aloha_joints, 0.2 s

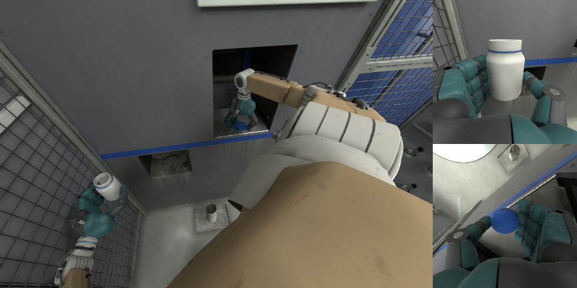R joints -2 69 73 68 -82 -23, 340 -709 925, -3 -4 -100, 99 12 -3, 54, tips 0 -42 180, 43 38 184, 14 38 184, -14 38 184, -43 38 184. L joints 22 -5 41 -68 52 143, 605 -74 884, 57 -82 1, -82 -57 1, 66, tips 0 49 180, 43 -44 184, 14 -44 184, -14 -44 184, -43 -43 184. Torso joints 630. Camera 62 -71 1532, 38 -55 -75, -82 -57 0
[0.390, -0.091, 0.716, -1.190, 0.906, 2.498, 0.42, 0.000, 0.049, 0.180, 0.043, -0.044, 0.184, 0.014, -0.044, 0.184, -0.014, -0.044, 0.184, -0.043, -0.043, 0.184, -0.038, 1.206, 1.276, 1.180, -1.437, -0.405, 0.35, 0.000, -0.042, 0.180, 0.043, 0.038, 0.184, 0.014, 0.038, 0.184, -0.014, 0.038, 0.184, -0.043, 0.038, 0.184, 0.630]

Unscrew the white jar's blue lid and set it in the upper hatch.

[0.390, -0.091, 0.716, -1.188, 0.909, 2.497, 0.33, 0.000, 0.023, 0.175, 0.043, -0.031, 0.182, 0.014, -0.031, 0.182, -0.014, -0.031, 0.182, -0.043, -0.031, 0.182, 0.119, 1.148, 1.066, 1.119, -1.468, -0.335, 0.25, 0.000, -0.018, 0.175, 0.043, 0.027, 0.181, 0.014, 0.025, 0.181, -0.014, 0.025, 0.181, -0.043, 0.027, 0.181, 0.631]
